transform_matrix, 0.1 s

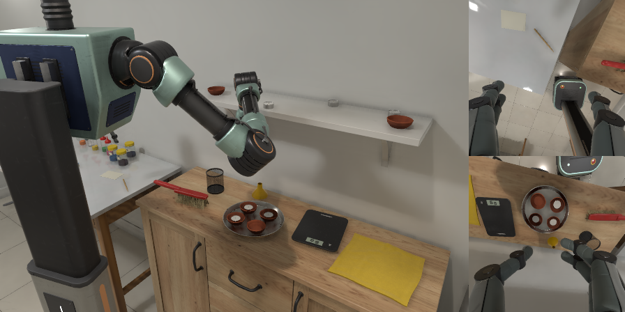R 436 -370 349, 19 -1 -98, 5 100 0, 43, tips 0 -31 145, 12 29 146, -12 30 146. L 482 335 273, 0 0 -100, 0 -100 0, 126, tips 0 75 145, 12 -74 147, -12 -74 147. Base. Camera -648 -700 834, 85 31 -43, 33 -94 -2
right matrix: -0.980 0.049 0.191 0.436 0.048 0.999 -0.007 -0.370 -0.191 0.002 -0.982 0.349; gripper: 0.043; thumb: 0.000 -0.031 0.145; index: 0.012 0.029 0.146; middle: -0.012 0.030 0.146
left matrix: 1.000 0.000 -0.002 0.482 0.000 -1.000 -0.001 0.335 -0.002 0.001 -1.000 0.273; gripper: 0.126; thumb: 0.000 0.075 0.145; index: 0.012 -0.074 0.147; middle: -0.012 -0.074 0.147
base: 0.000 0.000 0.000

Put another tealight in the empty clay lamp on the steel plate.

right matrix: -0.980 0.075 0.183 0.439 0.073 0.997 -0.017 -0.383 -0.184 -0.003 -0.983 0.402
left matrix: 1.000 0.000 -0.002 0.482 0.000 -1.000 0.000 0.335 -0.002 0.000 -1.000 0.273
